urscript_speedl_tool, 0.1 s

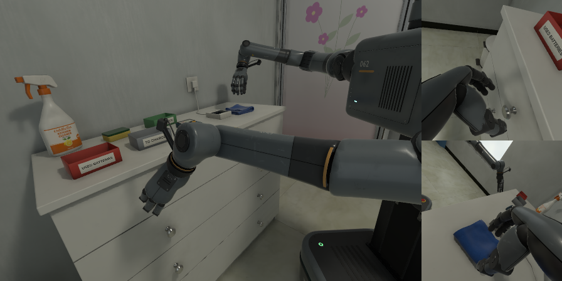R 163 134 1089, -3 100 -9, -44 -9 -89, 60, tips 17 9 124, 27 85 125, 6 85 125, -16 85 121. L -165 292 446, -24 61 76, 63 -50 60, 64, tips 17 -7 124, 27 -87 125, 6 -87 125, -16 -87 121. Camera 390, -3 35 94, 100 9 0

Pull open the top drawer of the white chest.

speedl(in_tool([0.000, -0.001, 0.000, 0.00, 0.00, 0.00]), a=5) # right
rq_move(96) # right
set_thumb([0.000, 0.000, 0.000]) # right
set_index([0.000, 0.000, 0.000]) # right
set_middle([0.000, 0.000, 0.000]) # right
set_ring([0.000, 0.000, 0.000]) # right
speedl(in_tool([0.006, 0.005, 0.120, 0.00, 0.00, 0.00]), a=5) # left
rq_move(85) # left
set_thumb([0.000, 0.000, 0.000]) # left
set_index([0.000, 0.000, 0.000]) # left
set_middle([0.000, 0.000, 0.000]) # left
set_ring([0.000, 0.000, 0.000]) # left
